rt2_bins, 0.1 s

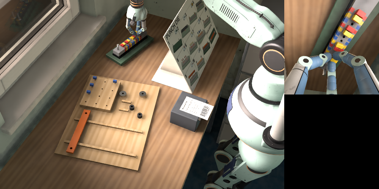R 618 -248 81, -1 1 -100, 95 -31 -1, 5, tips 0 -9 146, 10 5 146, -10 6 146. Base. Camera 85 963 1149, 25 -61 -75, -92 -40 1

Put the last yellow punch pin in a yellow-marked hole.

0 128 128 128 128 128 128 255 128 128 128 128 128 128 128 128 128 128 128 128
